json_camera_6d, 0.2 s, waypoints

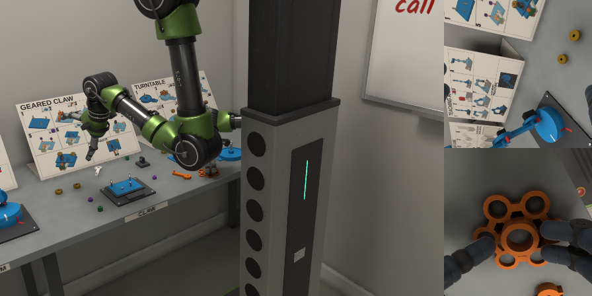R -51 88 1529, 1 92 39, 15 39 -91, 37, tips 0 -28 130, 12 27 130, -12 27 130. L -460 -37 1265, -68 33 66, 47 88 3, 126, tips 0 75 145, 12 -74 147, -12 -74 147. Base. Camera 692, -1 -92 -39
{"right": {"position": [-0.051, 0.088, 1.529], "rotation": [0.988, -0.070, 0.138, 0.154, 0.386, -0.910], "gripper": 0.037, "thumb": [0.000, -0.028, 0.130], "index": [0.012, 0.027, 0.130], "middle": [-0.012, 0.027, 0.130]}, "left": {"position": [-0.460, -0.037, 1.265], "rotation": [0.571, -0.328, 0.753, 0.466, 0.884, 0.032], "gripper": 0.126, "thumb": [0.000, 0.075, 0.145], "index": [0.012, -0.074, 0.147], "middle": [-0.012, -0.074, 0.147]}, "base": [0.000, 0.000, 0.000]}

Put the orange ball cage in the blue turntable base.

{"right": {"position": [-0.050, 0.090, 1.530], "rotation": [0.988, -0.070, 0.138, 0.154, 0.385, -0.910], "gripper": 0.037, "thumb": [0.000, -0.028, 0.130], "index": [0.012, 0.027, 0.130], "middle": [-0.012, 0.027, 0.130]}, "left": {"position": [-0.460, -0.037, 1.265], "rotation": [0.571, -0.328, 0.753, 0.466, 0.884, 0.032], "gripper": 0.126, "thumb": [0.000, 0.075, 0.145], "index": [0.012, -0.074, 0.147], "middle": [-0.012, -0.074, 0.147]}, "base": [0.000, 0.000, 0.000]}
